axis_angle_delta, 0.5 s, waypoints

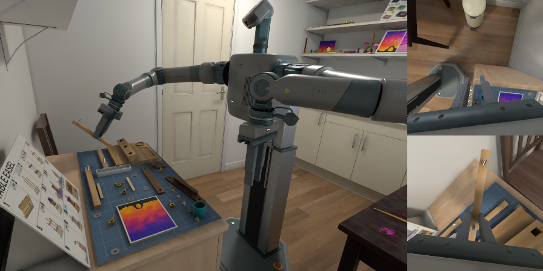R 704 -414 939, 52 -1 -86, -67 -62 -40, 21. L 394 378 1016, 0 -1 -100, 97 26 0, 30. Base. Camera 827 788 1324, -51 -80 -31, -85 52 5

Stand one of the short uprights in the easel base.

right position: -6.7 -6.8 4.0; rotation: -0.56 -0.61 0.56 44.2; gripper: 0.0
left position: 0.0 0.0 0.0; rotation: 0.96 -0.22 -0.19 0.1
base: 0.0 0.0 0.0
